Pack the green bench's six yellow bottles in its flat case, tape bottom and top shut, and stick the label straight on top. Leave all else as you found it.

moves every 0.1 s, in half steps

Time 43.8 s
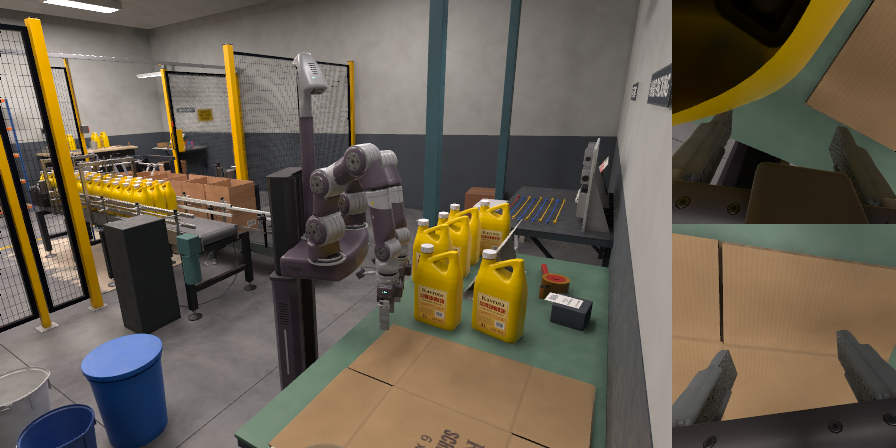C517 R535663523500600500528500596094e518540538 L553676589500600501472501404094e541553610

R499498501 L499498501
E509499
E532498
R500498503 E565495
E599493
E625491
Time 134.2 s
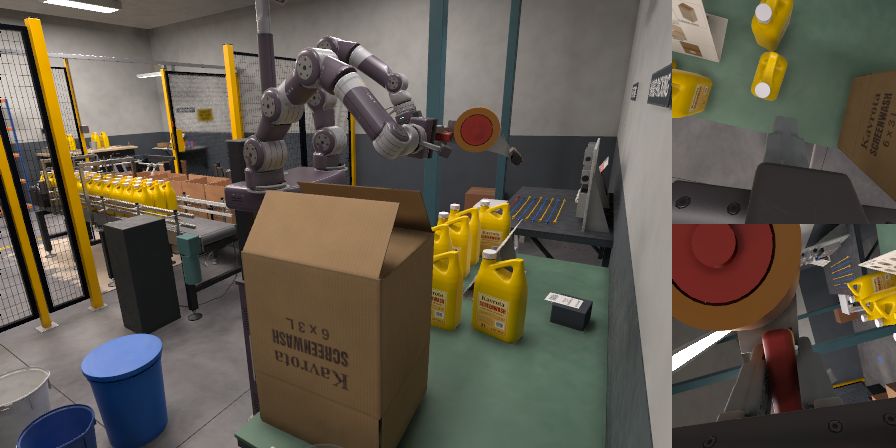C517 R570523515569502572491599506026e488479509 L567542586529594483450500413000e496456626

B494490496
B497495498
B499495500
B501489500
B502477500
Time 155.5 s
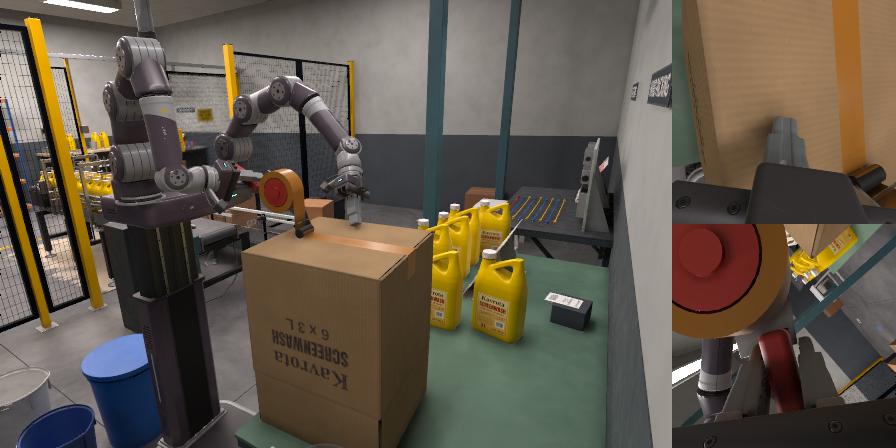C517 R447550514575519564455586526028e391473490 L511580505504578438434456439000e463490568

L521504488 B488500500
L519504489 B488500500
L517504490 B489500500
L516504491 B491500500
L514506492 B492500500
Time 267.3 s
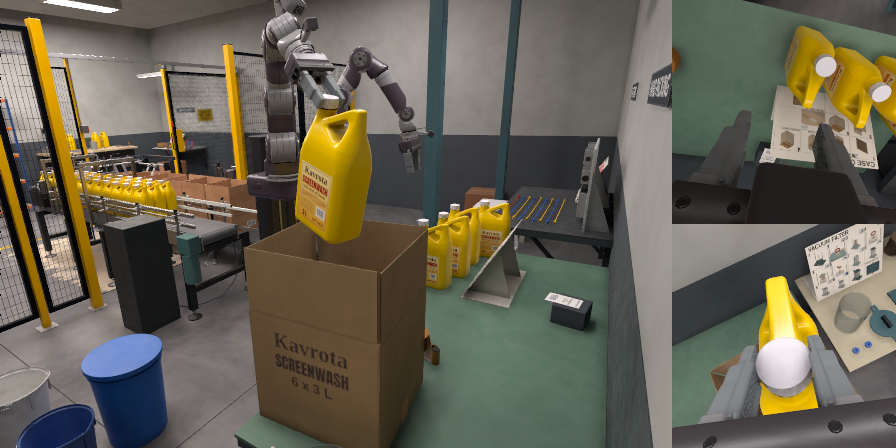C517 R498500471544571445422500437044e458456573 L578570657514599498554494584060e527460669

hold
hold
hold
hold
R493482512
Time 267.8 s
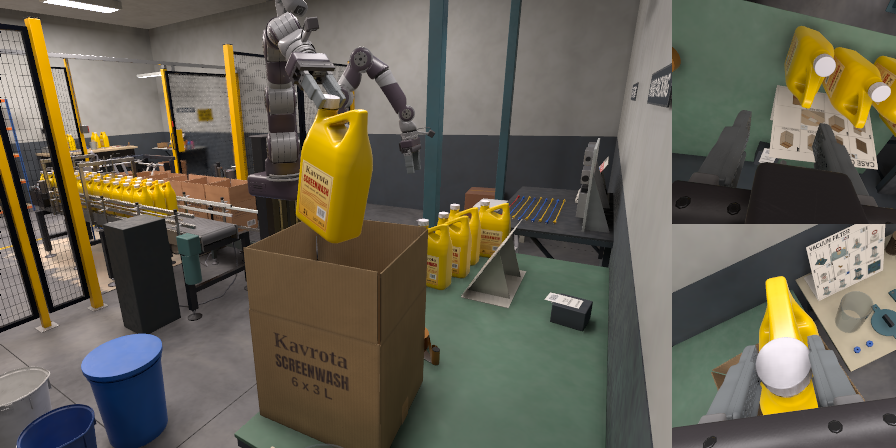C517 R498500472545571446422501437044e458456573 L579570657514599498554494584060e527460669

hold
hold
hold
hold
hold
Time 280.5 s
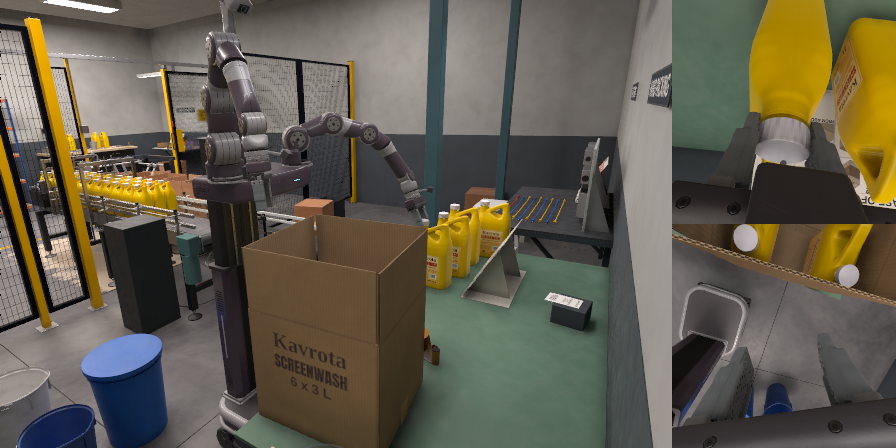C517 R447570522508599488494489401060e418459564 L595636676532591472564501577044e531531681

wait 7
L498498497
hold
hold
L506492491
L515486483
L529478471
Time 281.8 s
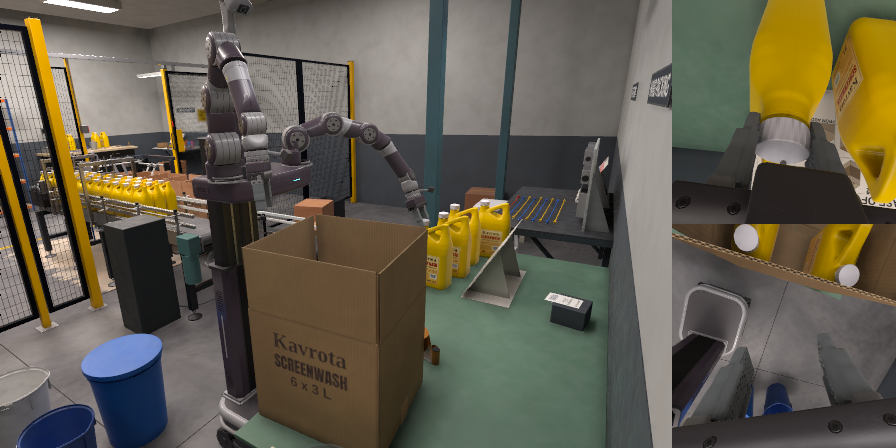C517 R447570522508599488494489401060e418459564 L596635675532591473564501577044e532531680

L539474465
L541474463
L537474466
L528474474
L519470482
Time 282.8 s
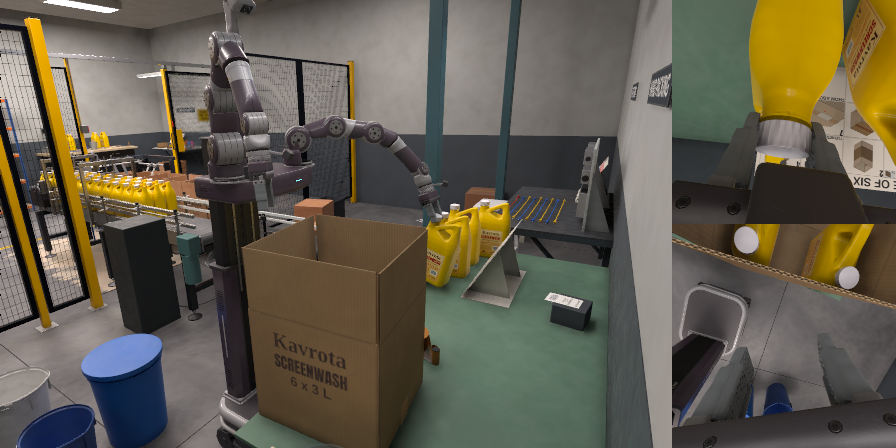C517 R449570522508599488494489401060e418459565 L607626665530591473564501576044e535528673

L493390504
L497382502
L496380501
L497368499
L497360499
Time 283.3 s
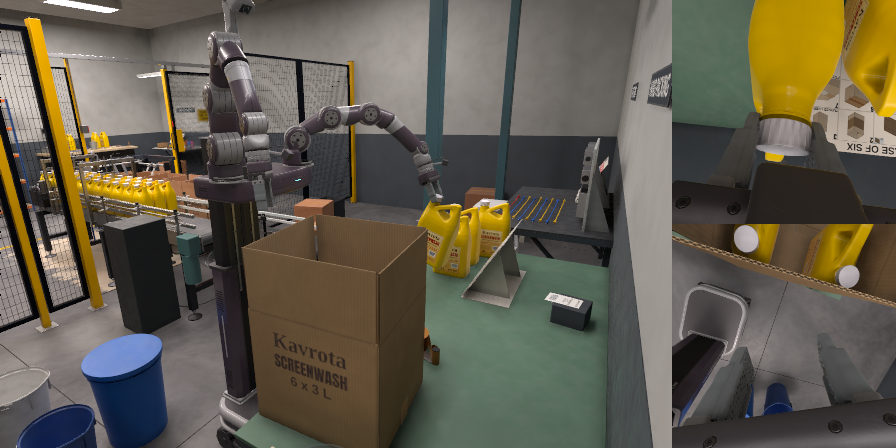C517 R448570522508599488494489401060e418459564 L607602666531591473564501577044e531508673

L497358502498500494500
L494358502497500492500
L494358502490500485500
L497358499484500479500
L497358499482500476500
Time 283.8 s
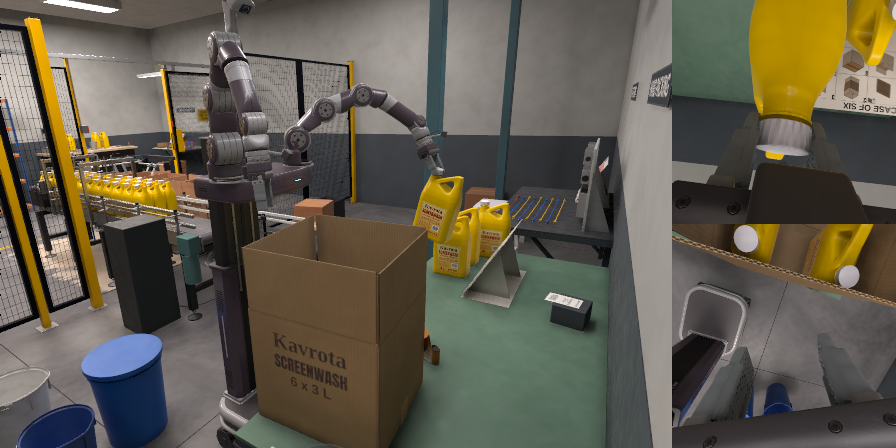C517 R448570522508599488494489401060e418459565 L607573666537587468564501577044e522490674

L495362496482500476500
L489370491481498474500
L481378482482496476500
L467382469487494480500
L458382458491494487500
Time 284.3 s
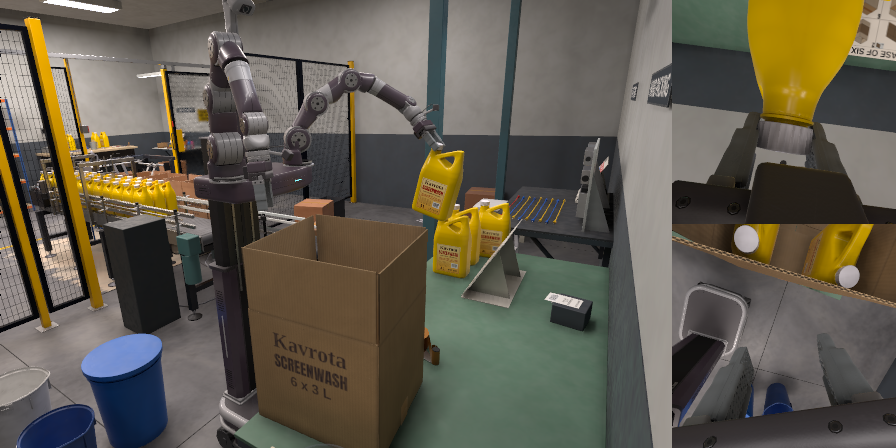C517 R448570522508599488494489401060e418459564 L605546662553574459562500579044e510476673

L451384451493494493500
L448386451495492496500
L449386452497492495500
L447386456499492496500
L446384459499492496500
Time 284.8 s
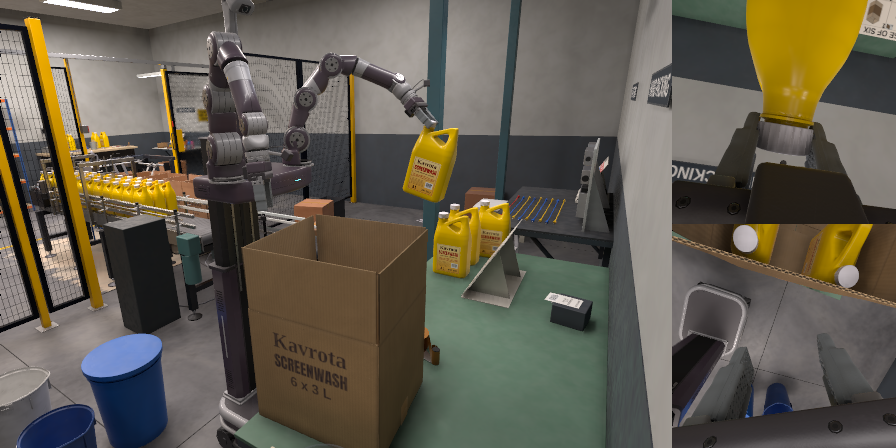C517 R448571521508599488494489401060e418459564 L594523649558572461556501583044e492463666

L446386462499490496500
L448394465498492497500
L453404469499494496500
L463422477499496496500
L474438483498496494500
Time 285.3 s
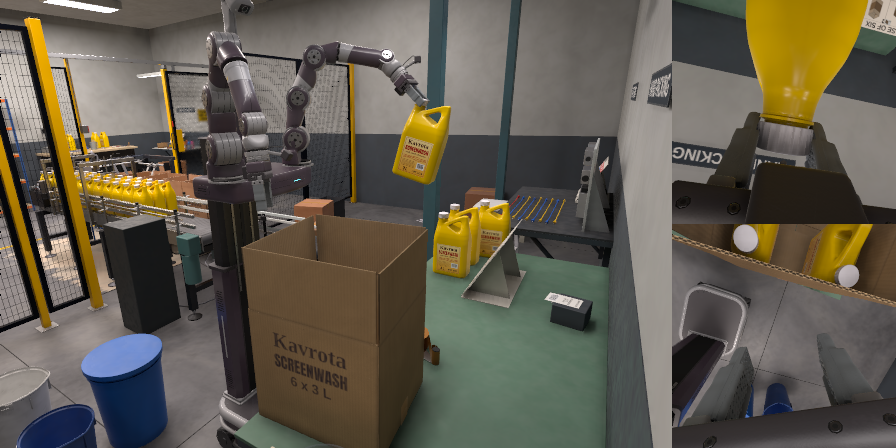C517 R448570521508599488494489401060e418459565 L584503640560572465550501587044e479456662

L486460493
hold
L491478504
hold
hold
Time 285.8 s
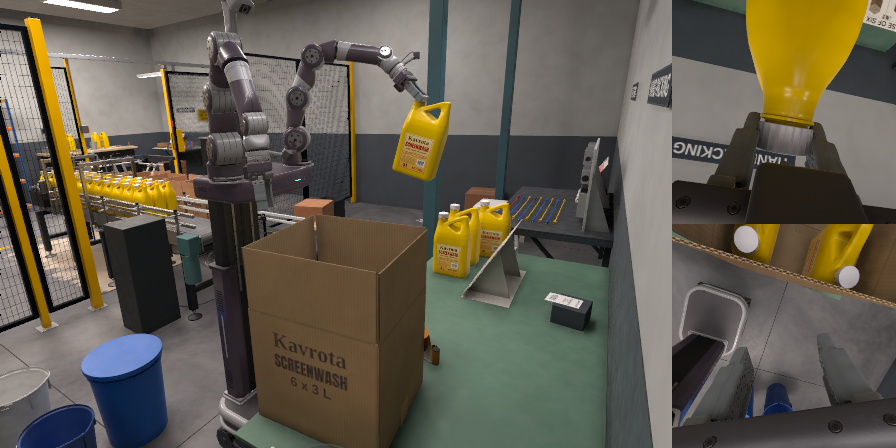C517 R448570522508599488494489401060e418459565 L584501639561572466549500587044e477456662

hold
hold
hold
hold
hold
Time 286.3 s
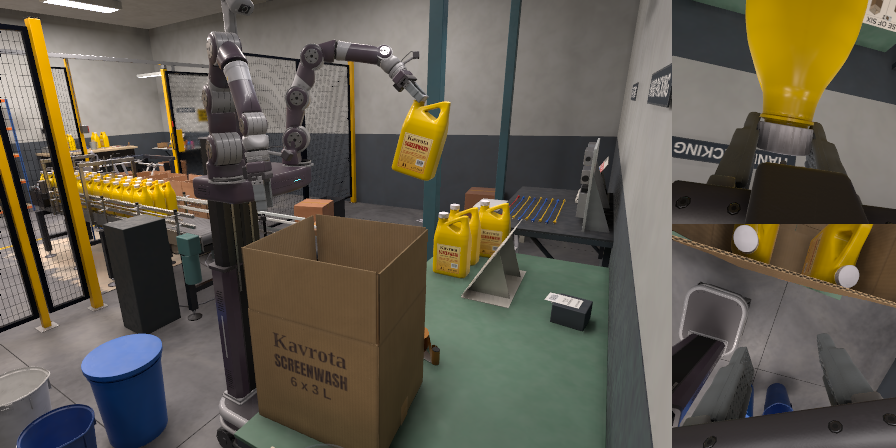C517 R448571522508599488494489401060e418459565 L583500639561572465549500587044e477456662

hold
B500498500
B500496500
B500494500
B501493500
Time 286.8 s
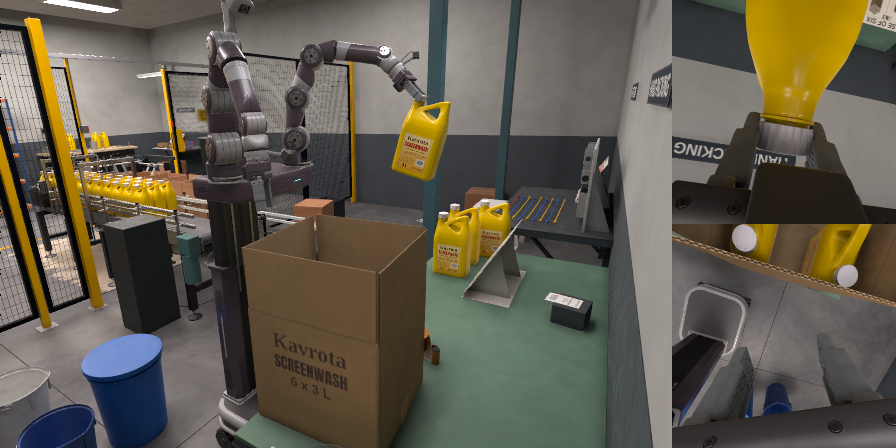C517 R447570521508599488494489401060e417459563 L583500638561572466549500587044e476456660

B501492500
L490480499 B501491500
B501490500
B501490500
B501490500
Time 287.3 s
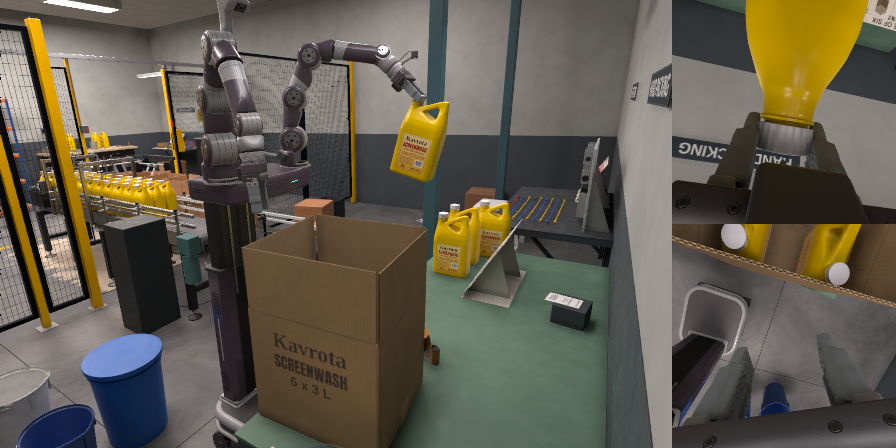C517 R445571516508599488494489401060e415459559 L581500634561571465549500587044e474456656

B501490500
B501490500
B501490500
B501491500
B501492500
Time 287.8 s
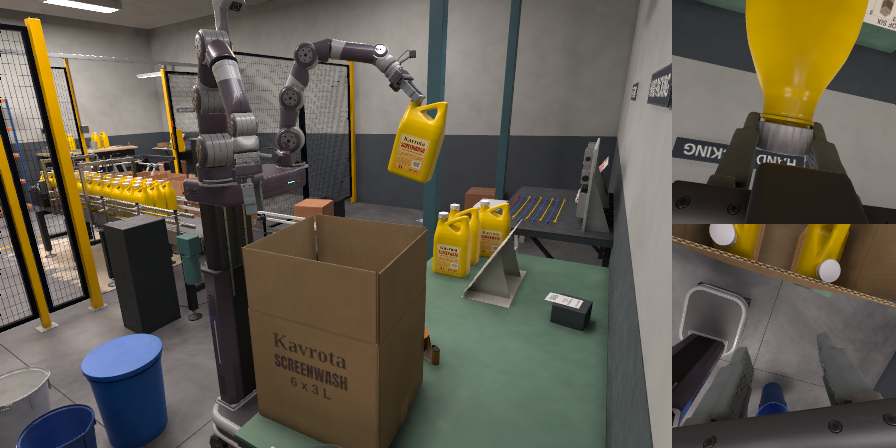C517 R443571512508599488494489401060e412459555 L578500629561572465549500587044e472456652

B500494500
B500496500
L488480503499500496500 B500497500
hold
hold
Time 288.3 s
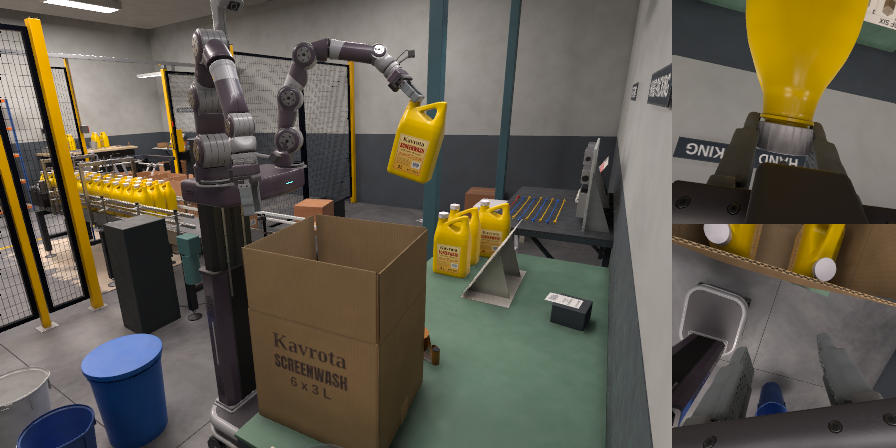C517 R441570510508599488494489401060e411459553 L577500628561571465549500587044e471456650

B500498500
L488480501498500497500 B501496500
B501494500
B501493500
B500492500
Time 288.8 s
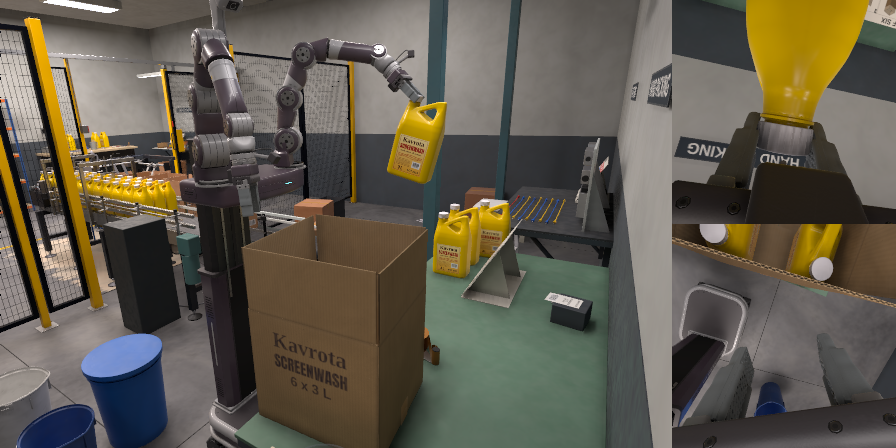C517 R441571508508599488494489401060e410459551 L576501626561571465549500587044e470456648

B501491500
B501490500
B501490500
B501490499
B501490499
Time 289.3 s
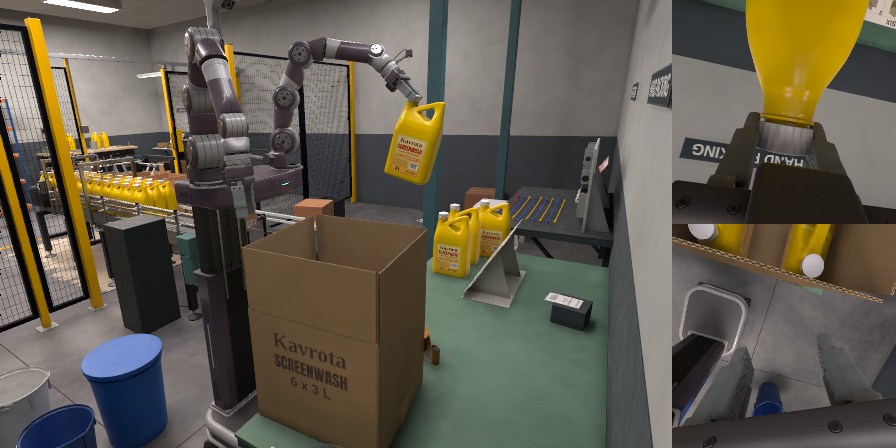C517 R438570503508599488494489401060e408459546 L574501621561571465549500587044e467456643

B501490500
B501490500
B501491500
B500492500
B500494500
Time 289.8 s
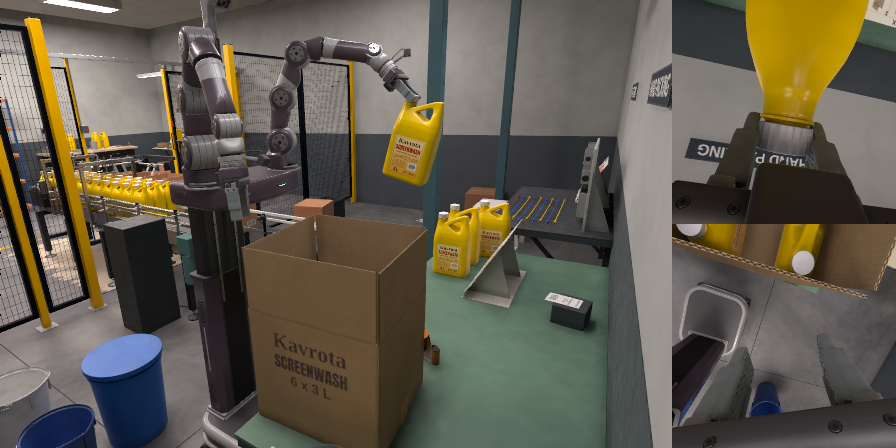C517 R436571499508599488494489401060e405459542 L571500616561571465549500587044e465456639

B500496500
B501497500
hold
hold
B500498500
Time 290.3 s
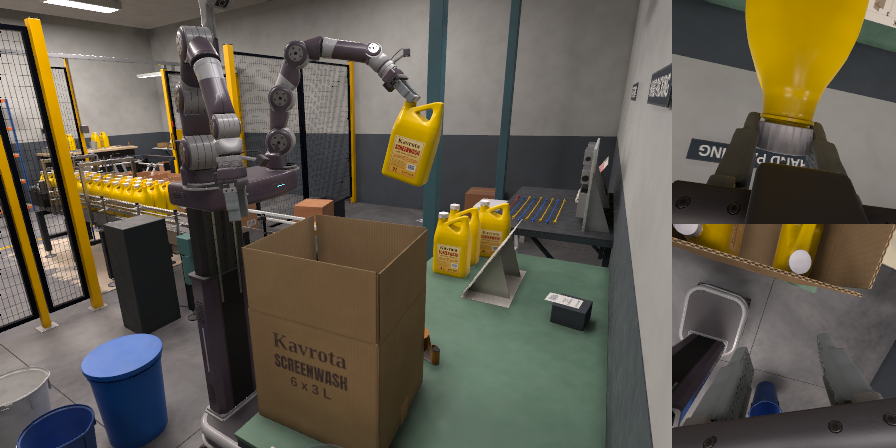C517 R435571498508599488494489401060e405459541 L571501615561571465549500587044e465456638

B500496500
B500494500
B501493500
B501492500
B501491500
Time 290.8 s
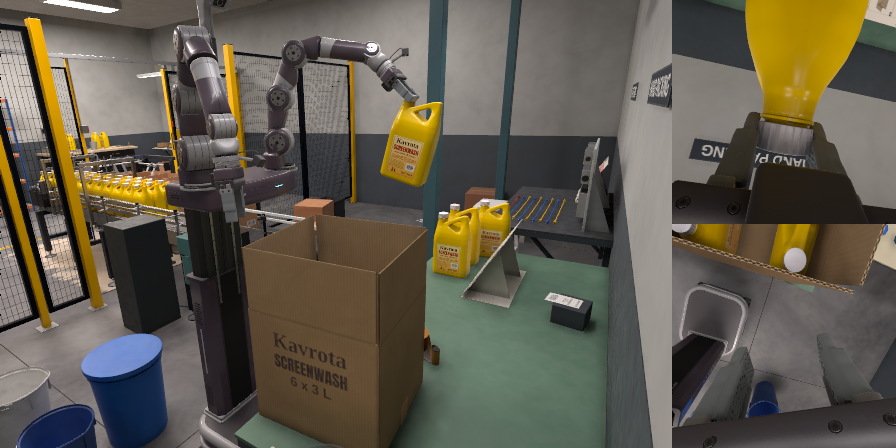C517 R433570495508599488494489401060e403459538 L569500612561571465549500587044e463456635

B501490500
B501490500
B501490500
B501490500
B501490500
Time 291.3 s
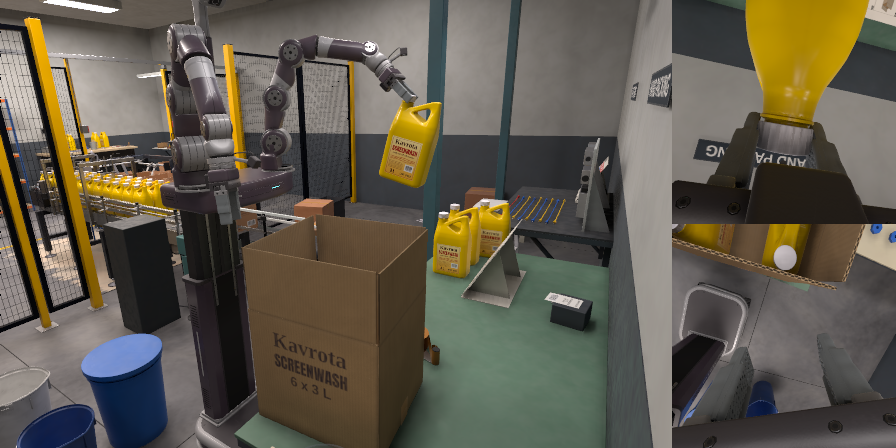C517 R431570491508599488494489401060e401459533 L567501608561571465549500587044e460456631

B501490500
B501491500
B500493500
B500494500
B500495500
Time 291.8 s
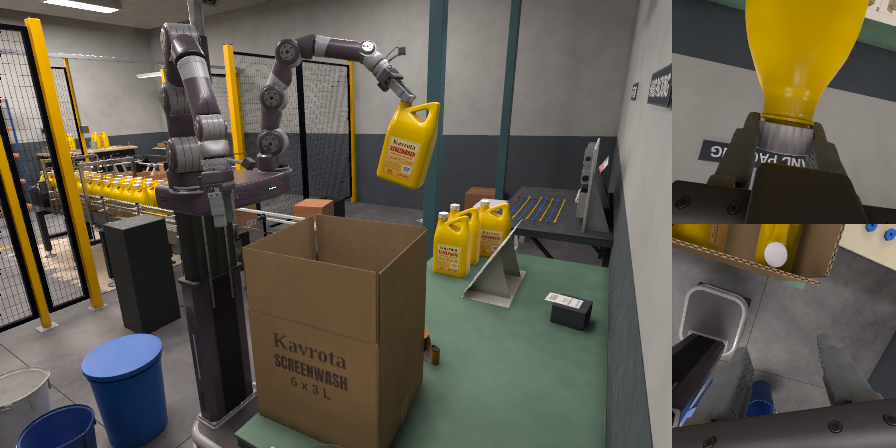C517 R429571486508599488494489401060e399459530 L565500604561571465549501587044e458456627

hold
hold
B500499500
B501497500
B501496500
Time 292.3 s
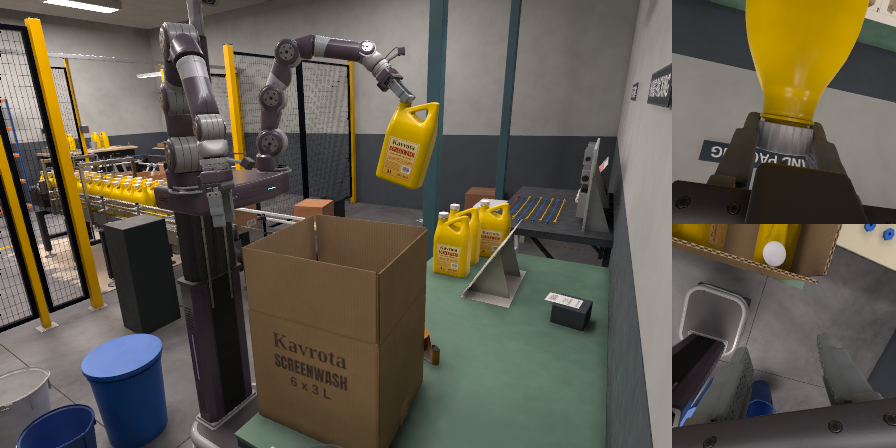C517 R428570486508599488494489401060e398459529 L564501604561571465549500587044e458456626

B501495500
B500493500
B501491500
B501490500
B501490500
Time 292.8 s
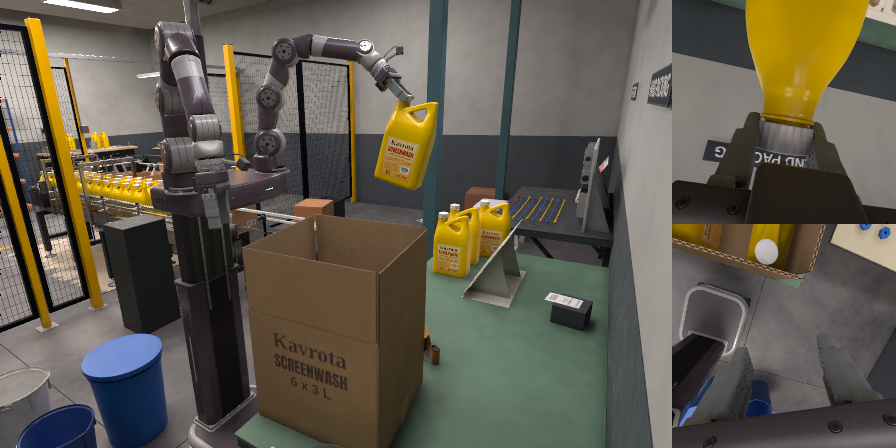C517 R426570482508599488494489401060e396459525 L562500600561571465549500587044e456456622

B501490500
B501490500
B501490500
B501490500
B501490500
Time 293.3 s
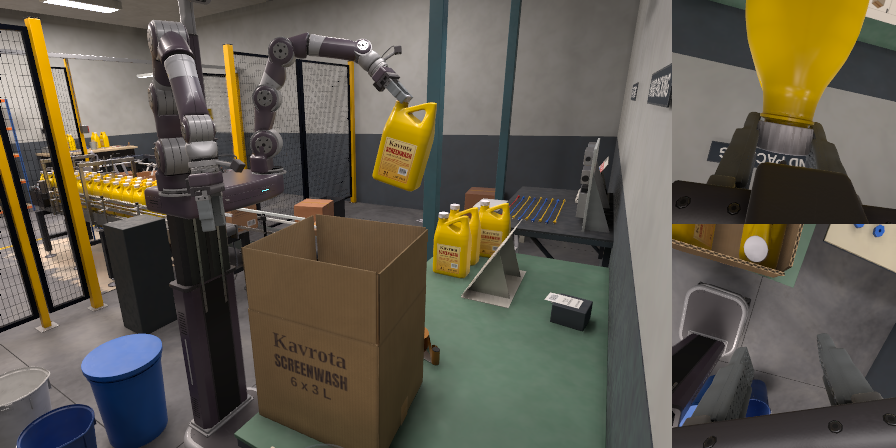C517 R424571478508599488494489401060e394459521 L560501595561571465549500587044e453456618

B500491500
B500493500
B501495500
B501496500
hold
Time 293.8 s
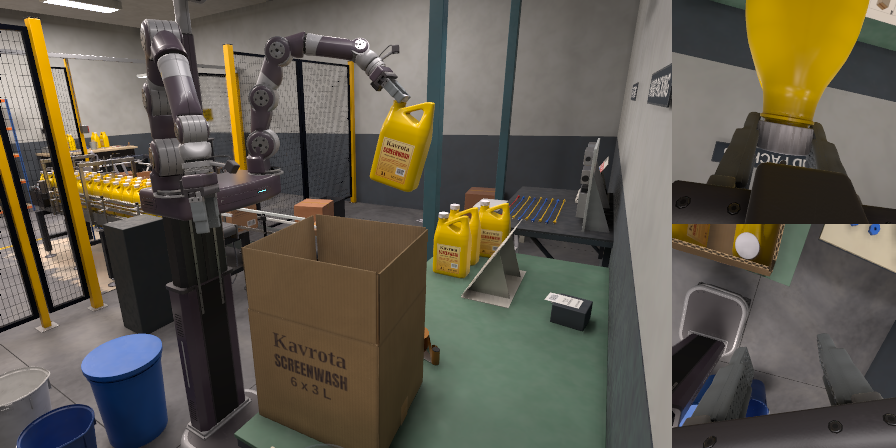C517 R422571474508599488494489401060e392459518 L558500592561571465549501587044e452456615

B500499500
B500499500
B500497500
B500495500
B501494500
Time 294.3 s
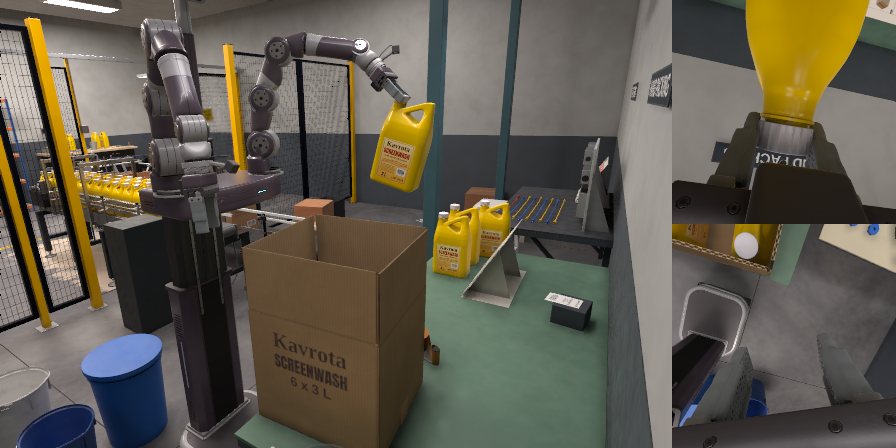C517 R422570474508599488494489401060e391459516 L558501591561571465549500587044e451456613

B501493500
B501492499
B501491500
B501490500
B501489500
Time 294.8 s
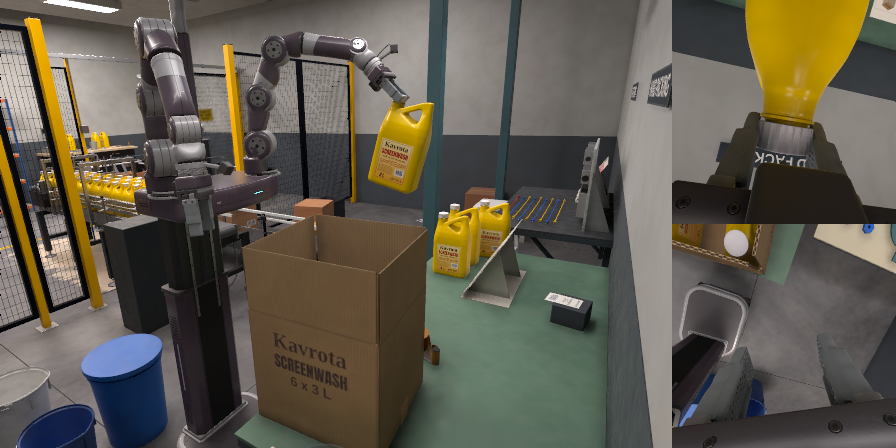C517 R420571469508599488494489401060e389459512 L556501587561571465549500587044e449456610

B501489500
B501490500
B500490500
B500491500
B501492500
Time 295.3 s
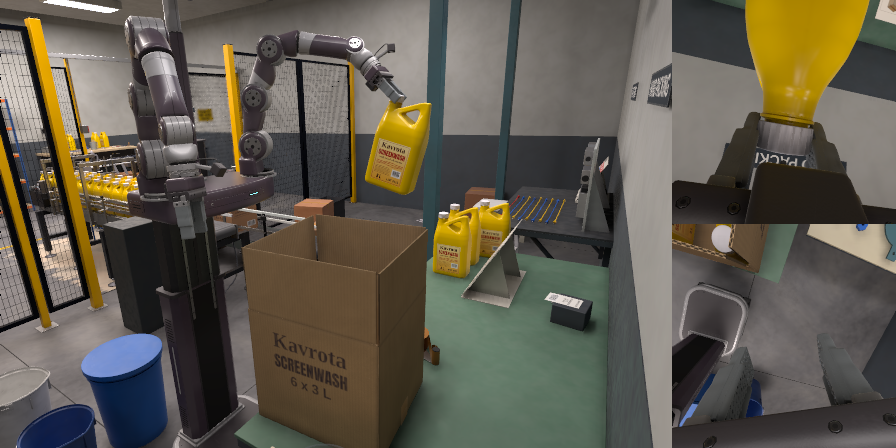C517 R417571465508599488494489401060e387459508 L553501582561571465549501587044e446456605

B501493500
B501494500
B500496500
hold
B500498500
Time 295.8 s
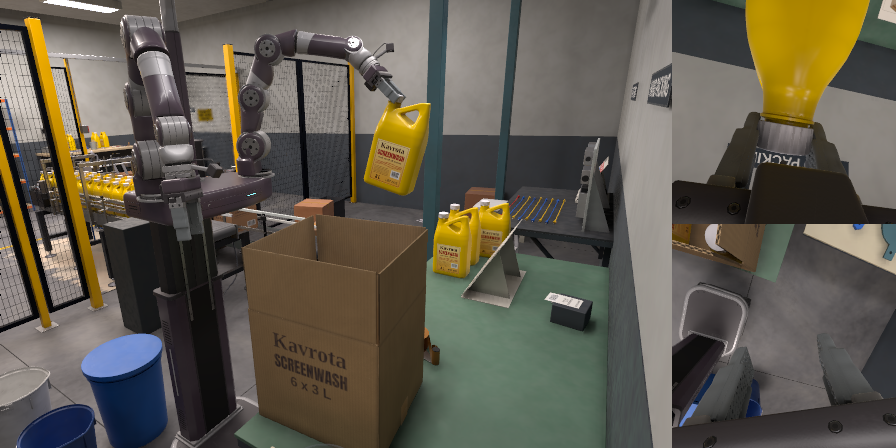C517 R416571462508599488494489401060e386459506 L552501580561571465549500587044e445456603

B501493500
B502484500
B502475500
B503466499
B504458499
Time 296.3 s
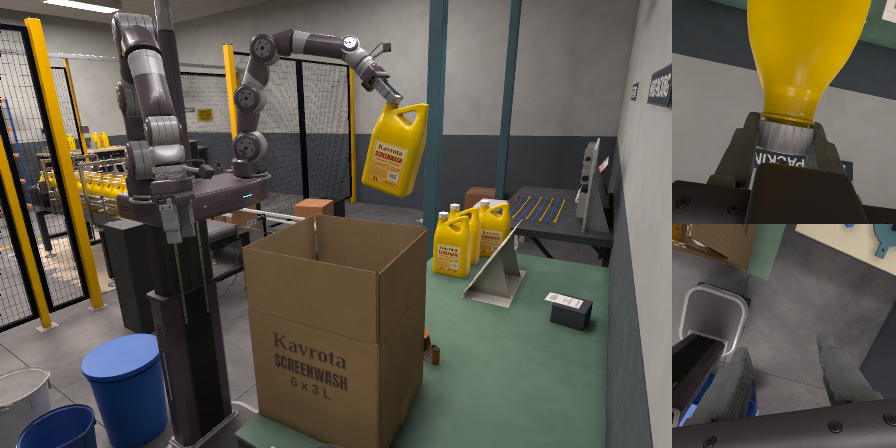C517 R411570455508599488494489401060e381459496 L548501573562571466549499587044e440456594

B505450500
B505443500
B506438500
B506434500
B506432500
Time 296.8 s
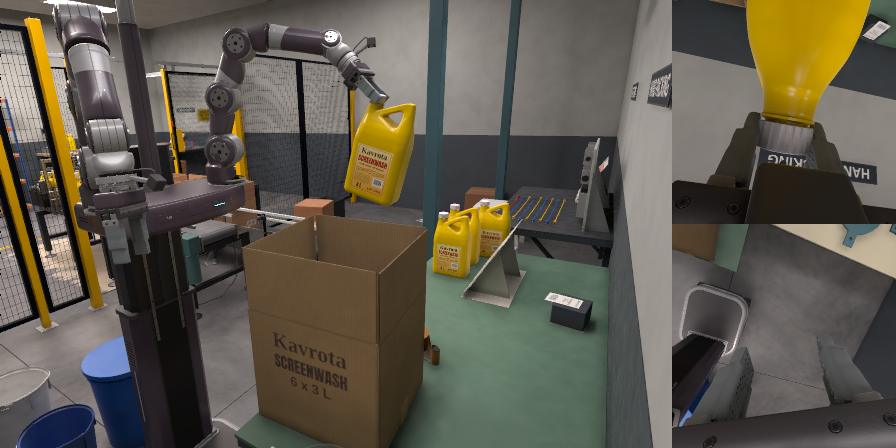C517 R396570427508599488494489401060e366459470 L533501545561571465549500587044e426456567

B506430499
B507429499
B507430499
B506432500
B506436500
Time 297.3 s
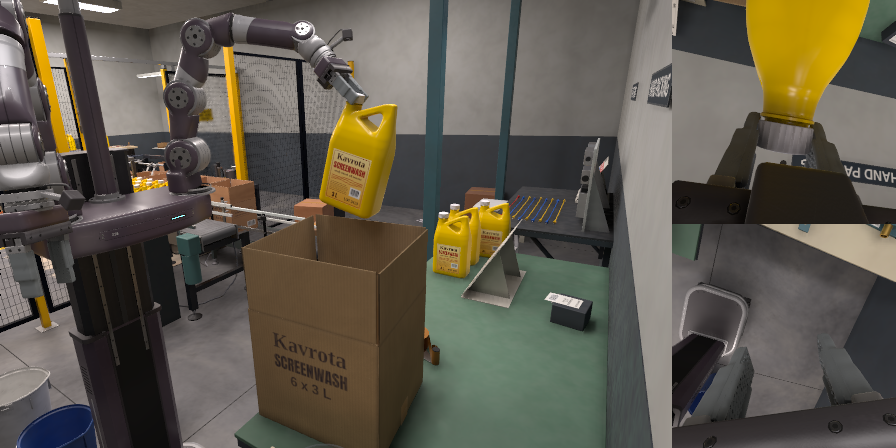C517 R378571395508599488493489401060e349459438 L515500511561571465550501587044e409456535

B506441500
B505448500
B504455500
B503462500
B502471500
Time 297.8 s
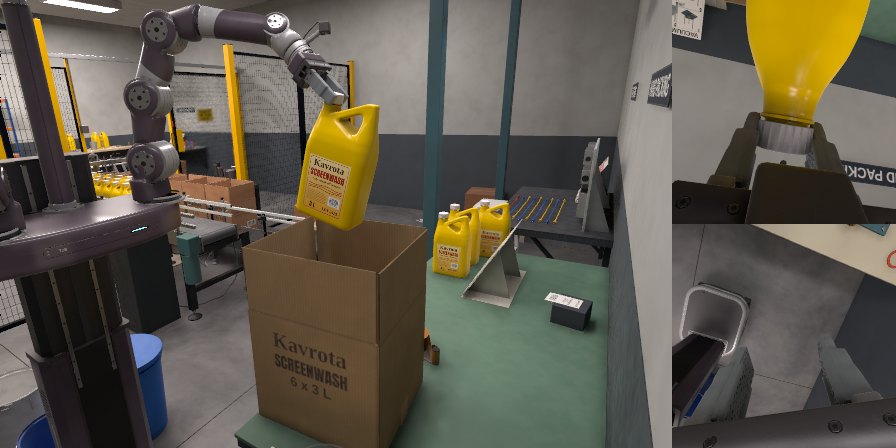C517 R365571371508599489493489401060e336459415 L502500488561571465550501587044e396456512

B502480500
B501490499
hold
hold
hold
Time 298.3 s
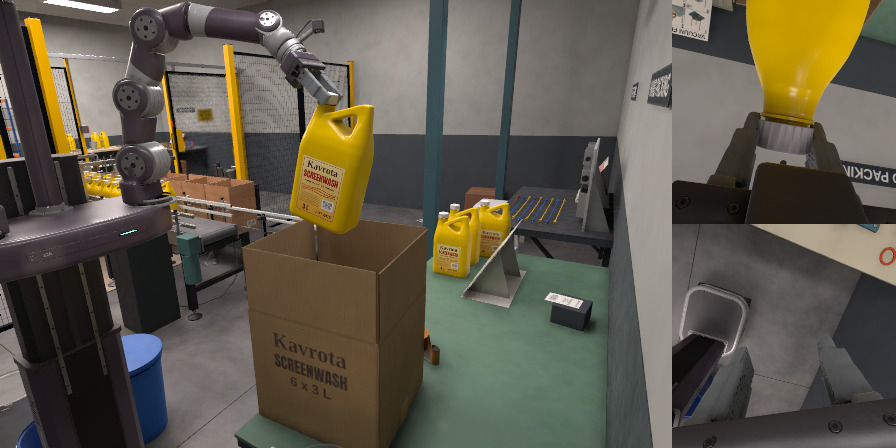C517 R363571367508599488493489401060e333459410 L499500484561571464550501587044e393456507

hold
hold
hold
hold
hold
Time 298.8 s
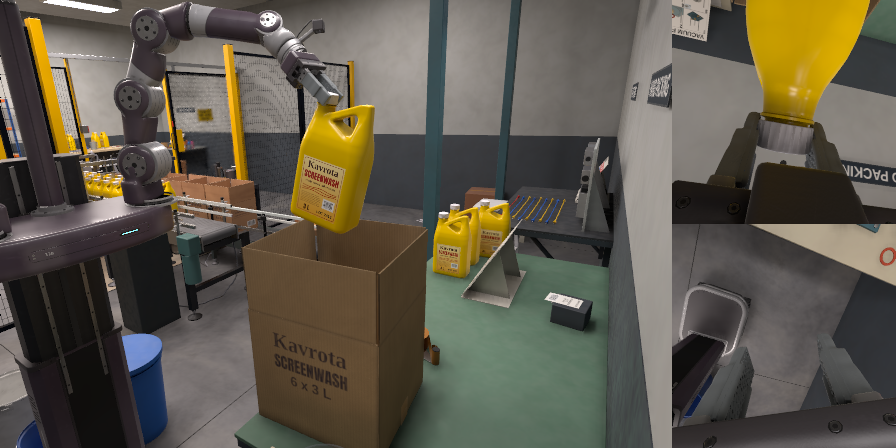C517 R363571367508599488493489401060e333459410 L499500483561571465550501587044e393456507

hold
hold
L487482502499500498500
hold
hold
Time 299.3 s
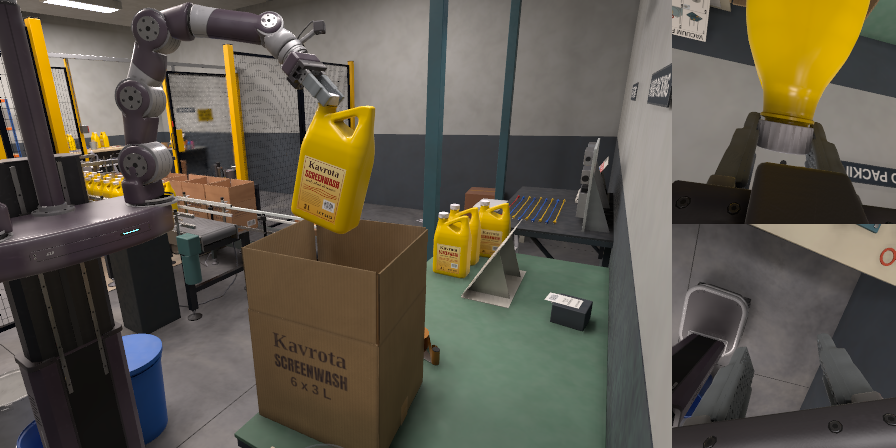C517 R363570368508599488493489401060e333459410 L499501484561571465550501587044e393456507

hold
hold
hold
hold
hold
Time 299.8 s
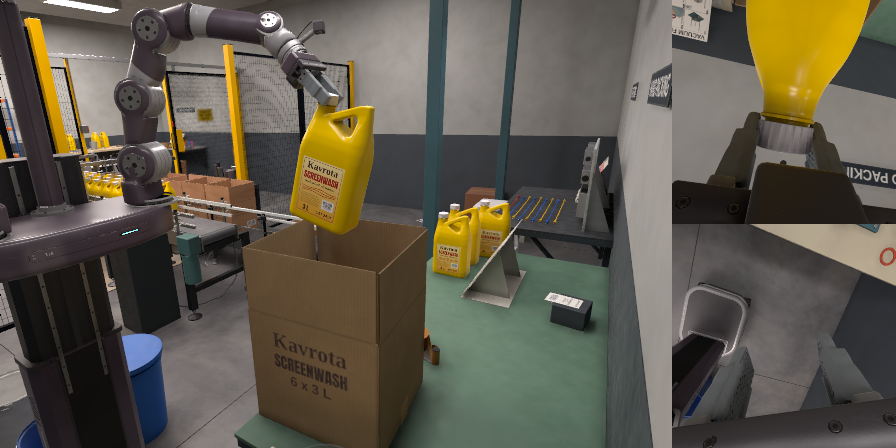C517 R363570367508599488493489401060e333459410 L499501484561571464550501587044e393456507

hold
hold
L485500506500500500500
L483524511505500504500
L482558520508500512500
